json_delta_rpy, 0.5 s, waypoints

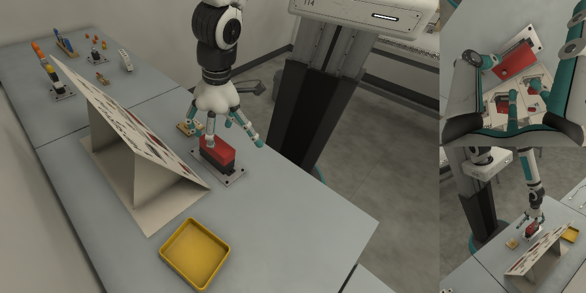R 520 -93 945, 0 0 -100, 98 -19 0, 72, tips 0 -44 147, 113 -37 129, 26 36 147, -26 35 147, -113 -37 129. Base. Camera 862 157 1334, -57 -39 -73, -59 81 3

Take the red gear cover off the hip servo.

{"arm": {"position": {"x": -1.1, "y": 3.0, "z": -52.5}, "rotation": {"roll": 0.0, "pitch": -0.1, "yaw": 0.0}, "grip": 0.40, "thumb": {"thumb_x": 0.0, "thumb_y": 4.1, "thumb_z": -0.2}, "index": {"index_x": 0.0, "index_y": 1.0, "index_z": 0.0}, "middle": {"middle_x": -1.7, "middle_y": -3.8, "middle_z": -0.4}, "ring": {"ring_x": 2.8, "ring_y": -3.3, "ring_z": -0.2}, "little": {"little_x": 0.0, "little_y": 1.0, "little_z": 0.0}}, "base": {"forward": 0.1, "left": 0.0, "turn_left": 0.0}}
